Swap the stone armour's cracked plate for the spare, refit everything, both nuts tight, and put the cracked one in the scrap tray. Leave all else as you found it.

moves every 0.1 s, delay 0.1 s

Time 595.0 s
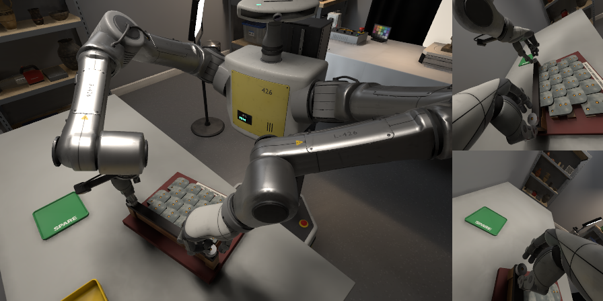C540 R432622359501600500433501574034t514526634i525576636m507576635r489543571e431542419 L486622324501600501599500485035t514475634i526424635m506424636r489456571e594548331

R500499502500454501500e495482518
R500499502500454501500e491484520
R500498502500454500500e487486524
R500498502500455500500e483489527
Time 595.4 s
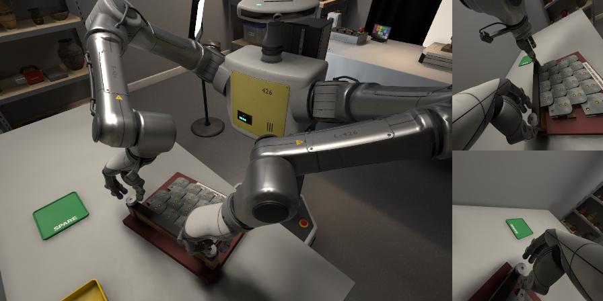C540 R433622359500600501401500517034t514526634i525576636m507576635r489543571e427535428 L486622324501600501599500485035t514475634i526424635m506424636r489456571e594548331

R500499502500455500500e479493529
R499499502500455500500
R499499503500455500500
R499499503499455500500
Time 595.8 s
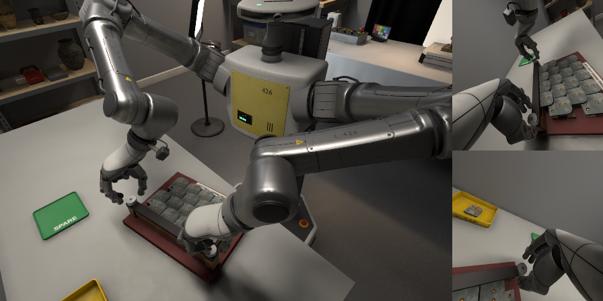C540 R433622359499600502411500454034t514526634i525576636m507576635r489543571e418533441 L486622324501600501599500485035t514475634i526424635m506424636r489456571e594548331

R499499502499455499500
R499500502500455499500e468517536
R499500502500455499500e469522533
R499500502500455499500e469530530
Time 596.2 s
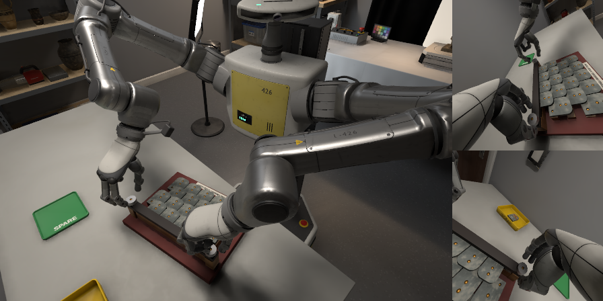C540 R434622360498600502458501409034t514526634i525576636m507576635r489543571e405539455 L486622324501600501599500485035t514475634i526424635m506424636r489456571e594548331

R498499501499458499500e470536524
R497500501499473498500e480527515
R498499501499489498500
hold
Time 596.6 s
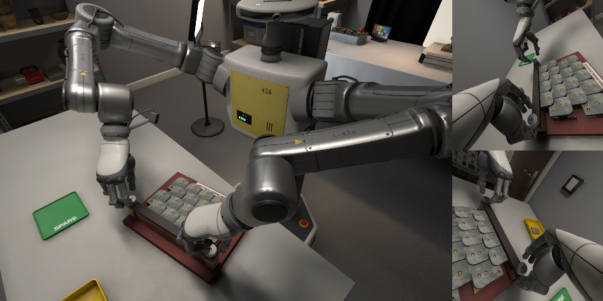C540 R433622360498600501497500400034t514526634i525576636m507576635r489543571e398547462 L486622324501600501599499485035t514475634i526424635m506424636r489456571e594548331

hold
R500500501
hold
hold
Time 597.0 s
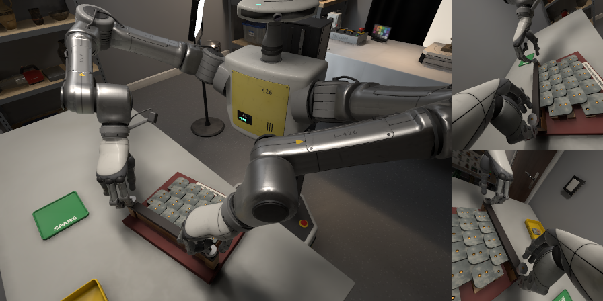C540 R433622360498600500497500400034t514526634i525576636m507576635r489543571e397548462 L486622324501600501599500485035t514475634i526424635m506424636r489456571e594548331

R500500500
hold
hold
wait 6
R500502501500501500500i500499500 L500502501499500500500t500499500i500501500m500501500
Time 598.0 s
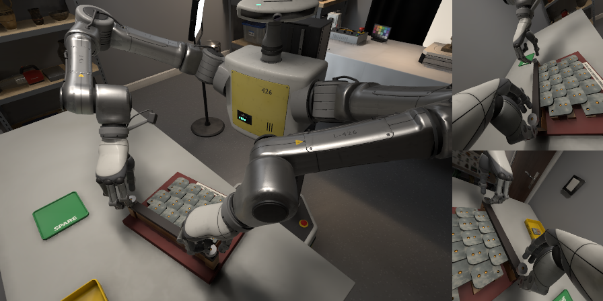C540 R433622360498600500497500400034t514526634i525576636m507576635r489543571e397548462 L486622324501600501599500485035t514475634i526424635m506424636r489456571e594548331

R500505501t500501500i500498500m500498500 L501505501t500498500i500502500m500502500
R500507501t500504499i500497499m500498499 L501508501t500496499m500502499
R500507501t500501500i500499500m500499500 L501508501t500499500m500501500
R501504501 L501505501e495499499
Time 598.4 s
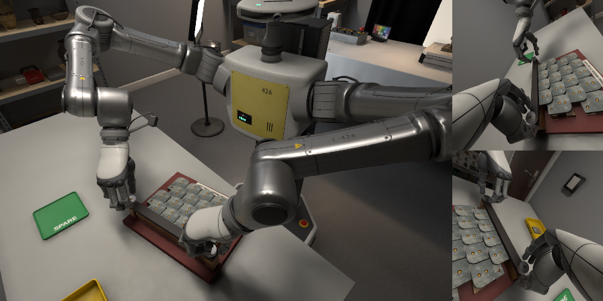C540 R433625360498600501496500400030t515528634i525574635m507574635r489543571e397549461 L486625324501600500599499485030t515472634i526426635m506426635r489456571e594548331

R501501501 Le496498500
hold
hold
hold
hold
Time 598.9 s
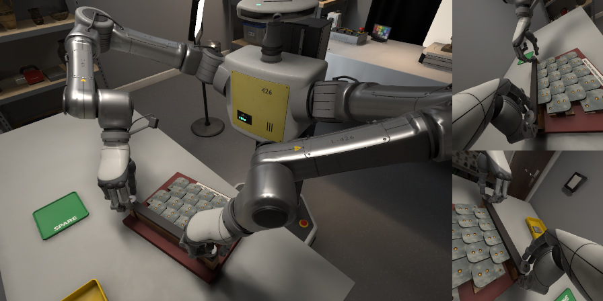C540 R433625360499600501496500400032t515527634i525575636m507575635r489543571e397549461 L486625324501600500599499485031t515473634i526426635m506426636r489456571e593548331

R501499501
hold
R501498501
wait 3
Rt500503500i500496500m500496500 Lt501496500i500503500m500504500
Rt501504500i500494500m500495500 Lt501495500i500505500m500506500
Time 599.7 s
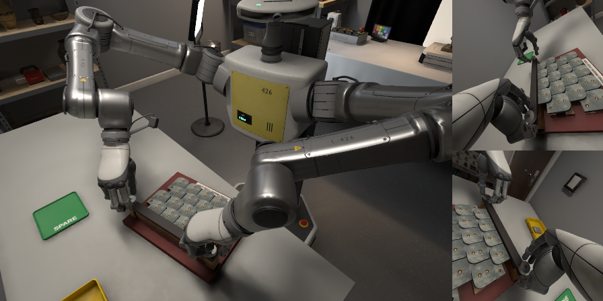C540 R433625360498600500496500400030t515527634i525574636m507574635r489543571e397549461 L486625324501600500599499485030t515472634i526426635m506426636r489456571e593548331

Rt501504500i500494500m500495500 Lt501495500i500505500m500506500
Rt501504500i500494500m500495500 Lt501496500i500505500m500505500
Ri500498500m500496500 Lt500498500i500502500m500501500
Rt501503500m500499499 Lt501489497i499505498m500506497r500500499
Rt500506498i500494498m500496498 Lt502478492i498510496m500511494r500500497
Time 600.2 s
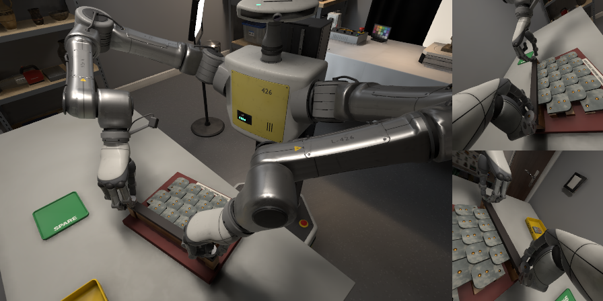C540 R433625360499600500496500400021t515532634i526569636m507569636r489543571e397549461 L486625324501600500599499485019t516467634i526431635m506432636r489456571e593548331

Rt502519494i499488496m499490496r500500497 Lt503472488i498514495m500514493
Rt503530488i497482493m499484493 L500499502t503471488i498514495m499514494r500500497
Rt503532486i497482493m499483492r500500497 Lt503470487i498516494m499515493r500500497
Rt503532486i497482493r500500497 Lt503470487r500500497
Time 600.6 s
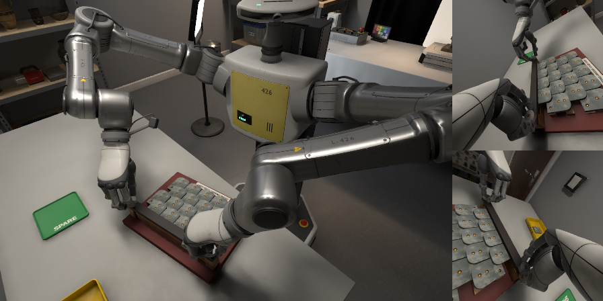C540 R433625360498600501496501400016t516534633i526566635m506567635r489543568e397549461 L486626324501600500599499485016t516465633i526432635m506434635r489456567e593548331

Rt503532487r500500497 Lt503469487r500500497
Rt503531487r500500497 Lt503469487r500499497
Rt503529488i496484494m500485493r500501497 Lt503470487i497515495m499514494r500499497
Rt502525490i496486495m500487494r500501497 Lt503471488i497514495m499513494r500499497
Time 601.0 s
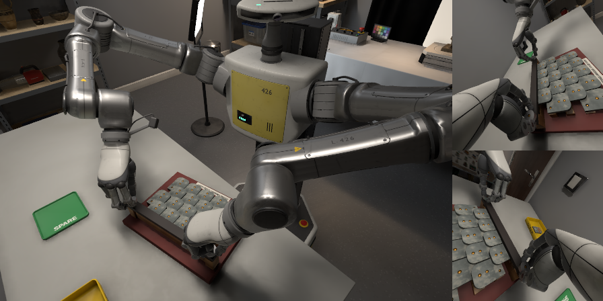C540 R433625360498600501496500400016t516534634i527566635m507567635r489544564e397549461 L486626324501600500599499485016t516465634i526432635m506434635r489455563e593548331

Rt502523492i497487496m500488495r500501497 Lt502472488
Rt502521493i498487496m499489496 Lt502473489m500512495r500499498
Rt501521493i498488496r500501498 Lt502474490
R500499503t501519494i498489496m499490496 Lt502473490r500498499
Rt501518494m500491496r500502499 Lt502474490i498514496
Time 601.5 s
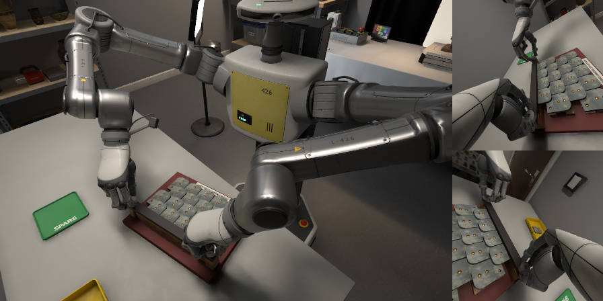C540 R433625360498600500496500400017t516534634i526566636m506567635r489545561e397549461 L486626324501600500599499485016t516465634i525432635m506434635r489453560e593548331

Rt501517494 Lt502474490i498513496
Rt501519494m500490496 Lt502474490
R500499502500501500500t502522492i497486495m499487495 L500499502499501500500t501476490m500511495
R501500502501507500500t502524491i497485495m499487494 L500499501499507500500t501476491i498512496
R501500503501514500500t502524491 L500499501500513500500t501477491m500510496
R501500503500517500500t502524491m500487494 L500499501500517500500t501475490i498513495m500511495
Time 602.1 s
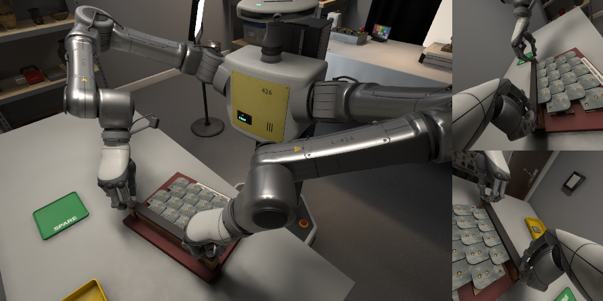C540 R433625360499600501490501401016t516535633i526566636m506567635r489547560e399546459 L486626324501600499598499479016t516465634i525432635m507434635r489453560e593550330

R501500503500517500500t502523491 L500499501500517500500t501474490
R500500503500512500500t501523492 L500498502500511500500t501474490i498515495
Rt501523492 Lt502472488i498517494m499512494
Rt501523492 Lt502471487
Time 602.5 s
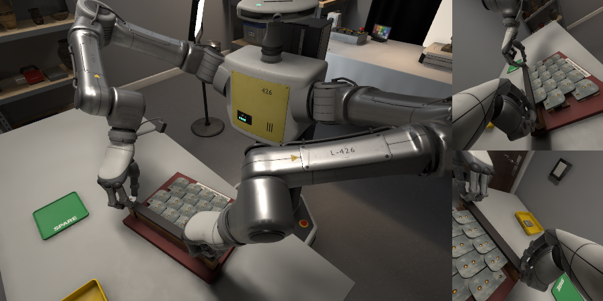C540 R434625360499600501471500404015t516535633i527565635m507567635r489547560e402543457 L486625324500600499592500461016t516465633i525431635m507434634r489453560e591553328

Rt501521492i497487495m499487495 L500499502500501499500t502471487
Rt501520493i497488496m499488495 Lt501471488i498518494
R500500502t501518494 Lt501471488m500513495
R500500502500502500500t501518494m500489495 L500498502500501500500t501471488
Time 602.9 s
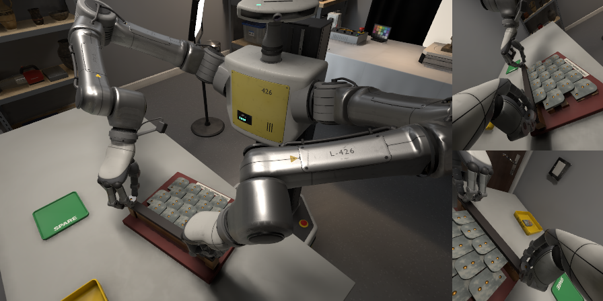C540 R434625360499600501471500404015t516535633i527566635m506568635r489547560e402543457 L486626324501600500592499461015t516464633i526431635m506435634r489453560e591553328

R500500502500508500500t501517494i497489496m500489496 L500498502500507500500t501472488i497516494m500512495
R500500503500514500500t501517494e511490489 L500498502500514500500t500474489i497515495m501511495
R500499502500518500500t501518494 L500498502500518500500t500476490i497513495m501510495
R500499502501518501500t501519493i497488496m499488495 L500498501500518500500t500478492i497513496m501509496e485508494
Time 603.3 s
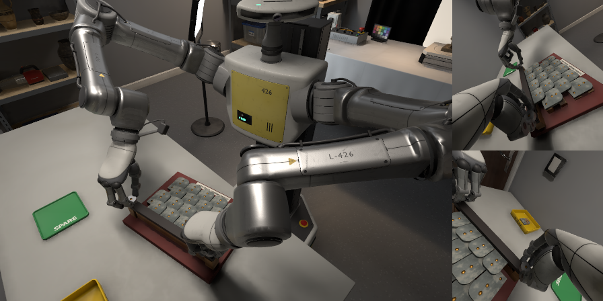C540 R434625360500600500459500409016t516535633i527565635m507568636r489547560e405539454 L486626324500600500586499449015t516464633i526432635m506435635r489453560e589556326

R499499502501512501500t501520493 L500499502500512500500t499479492
Rt501521493 Lt499479492
Rt501521493 Lt499479492i498514495
Rt501521493 Lt499478492i498515495
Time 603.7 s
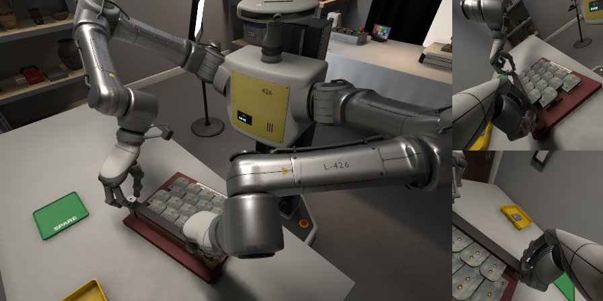C540 R434625359499600501448501415016t516534633i527565635m506568635r489547560e407538452 L486625323500600500579500438015t516464633i526431635m506434635r489453560e587557325

R498499503500502500500t501520493m500488495 L501498502500502500500t499476491
R499500503500508500500t501519493i497489496 L501498502499508500500t500475490m500511495
R499500502500515500500t501519494 L500499502499514499500t499476490
R499499502500519500500t501519494 L501499502500518499500t499477491m500511495
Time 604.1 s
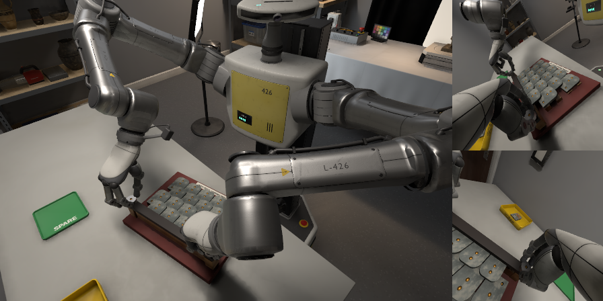C540 R434625360499600501442501418016t516534633i527564635m507568636r489547560e409537450 L486625323500600499574500433015t516464633i526431635m506434635r489453560e585559324

R498500503500518500500t501519494i496491497 L501499502500518500500t499477491m501510495
R498500503500512501500t501519494i497492497 L501498502500512500500t499478491i497516494
Rt501518494i497494498 Lt499478491m501511495
Rt501518494 Lt499478491i497517494
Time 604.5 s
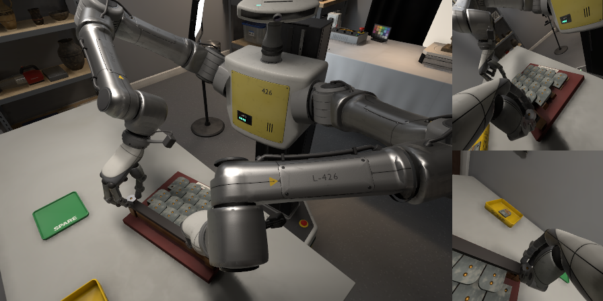C540 R434625359500600501427500431014t516534634i526562635m507568635r489547560e412536446 L486625323499600500560500420015t516463633i526430635m506434635r489453560e581561323

Rt501517494i498495498m500488495 Lt499476490i497518493m500513494
Rt500517494 Lt499474489i497519493
Rt500513496i499496499m500491497 Lt499480493i498515496m500510496
Rt500505499i500498500m499497499 Lt499493498i499505499m501503499
Rt500501500i500499500m499500500 Lt500501500i500499500m501499500
Rt500500499i500500499m499501500
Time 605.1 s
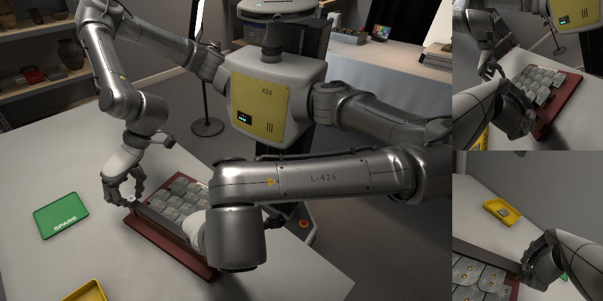C540 R434625359499600501427500432017t516533634i526564636m507568636r489547560e412535446 L486625323500600500560500420016t516464633i526430636m505433635r489453560e581561323

Rt500500499m500501500 Lt500501500i500499500m501499500
Ri499500500m500501500 L501499502t500501500
Rt500498500i499502500m500503500 Lt500503500i499498500m500497500
Rt499494501i499509500m500506500r500499503 Lt499508500i499494499m500492499r500502503
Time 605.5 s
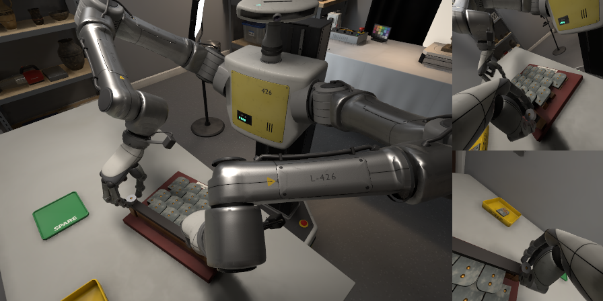C540 R433625360499600501427500432021t515531633i526566635m507570636r489547560e412535446 L486625323500600500559500420021t516466633i526427636m505431635r489453560e581561323

Rt498490501i499514500m500508500r500499506 Lt498510500i499492499m501488499r500503507
Ri500512500r500499506 Lt499508501i500495500m502490500r500503507
R500499501t500497500i500505500r500499506 Li500499501m501497501r500501506
Ri501500500r500498505 Lr500500504
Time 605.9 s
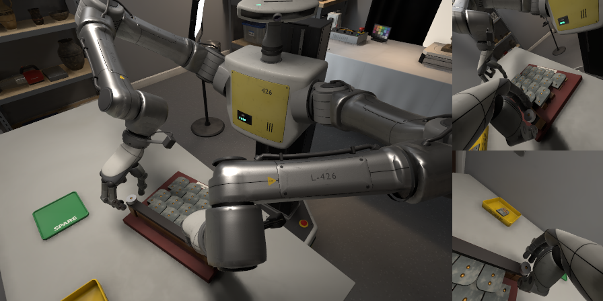C540 R433625360499600501427500432041t514522634i525579635m507578636r489545567e412536446 L486625324500600500560500420040t514476634i526420636m507419635r489456568e581561323

Lt500501500i500502500m500502500r500500503
Rr500499502
Lm500501500r500500501
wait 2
R500494501 L500494501
R501489501 L500490501
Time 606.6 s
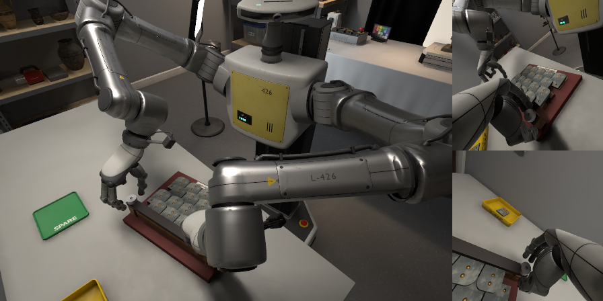C540 R433625360499600501427500432039t514523634i526578635m507578636r489543571e412535446 L486625323500600500560500420038t514477634i526422636m507422635r489456571e581561323

R501486501 L500487502e497494502
R501488501 L500488502
R500492501 L500492501
hold
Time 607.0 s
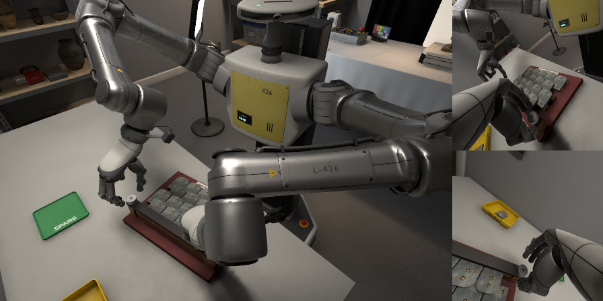C540 R434620360499600501427500432039t514523634i526578635m507578636r489543571e413534448 L486621324500600499560500420038t514477634i526422636m507422635r489456571e581559324

L500499501
R500499501
hold
hold
hold
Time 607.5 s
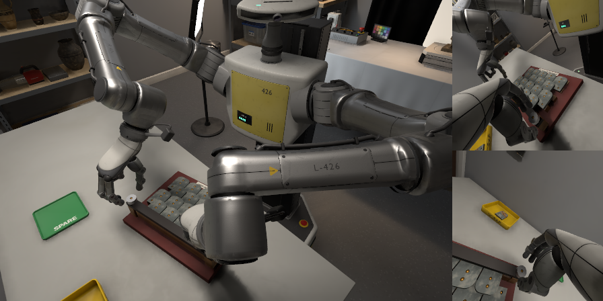C540 R433620359499600501427500432039t514523634i526578635m507578636r489543571e413534448 L486621323500600500560500420038t514477634i526422636m507422635r489456571e581559324

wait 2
R500500502500500499500t500501500i500499500 L499500503500487499500t500499500i500502500m500502500
R500500502501500499500m500499499 L497501504500474499500t500498500
R500500502 L498501504499468500500t501487498i499507499m500506498r500500499e519486508
R500501502m500499500 L500500503499467500500t500499500i500501500m500501500r500500501e519482510
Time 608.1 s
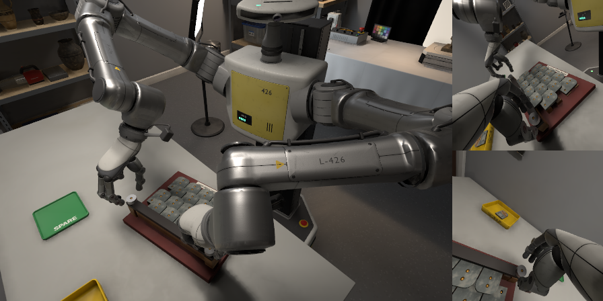C540 R433620360500600502427502432037t514524634i526578635m507577635r489543571e412534448 L485621324502600500580499440032t515473634i525425635m507425635r489456571e586555326

Rt500501500 L501500502500467501500i500499500e517481512
R500502502i500499500 L501500502500467501500t499505501
R500501502t500505499i500498499m500498499 L501500502499467500500
R500501502t500501500i500499500m500499500 L500499503499468500500
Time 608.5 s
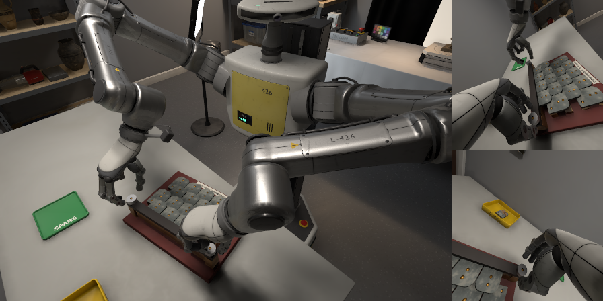C540 R433621360500600502427502432035t514525634i526576635m507577635r489543571e412535448 L486622324502600500599498483034t514474634i525424635m507425635r489456572e592547331

R500501502 L500499503499468501500
R500501502 L500500503499468501500
R500501502 L499500503499467501500
R499501503 L499500503499469501500
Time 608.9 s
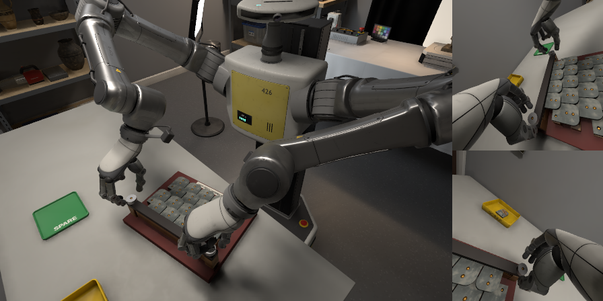C540 R433622360500600502427502432035t514525634i526576635m507576635r489543571e412535448 L486622325502600501596498529034t514474634i525424635m507424635r489456572e593542334

L499500502499480501500
hold
hold
hold
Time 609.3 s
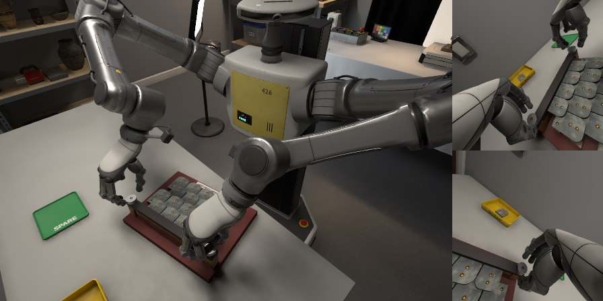C540 R433622361500600502427502432035t514525634i526576635m507576635r489543571e412535448 L486622325501600500589499545034t514474634i525424635m507424635r489456572e593543334

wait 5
R500503500t500501500i500499500 L501501502
R500506499m500498500 L502504502501500500500t500499500i500501500m500501500
R500508500t500504500 L502507502t500495499i500502499m500502499r500500499
R500508501t501512497i499495499m500494498r500500498 L501507501t500499500i500501500m500501500
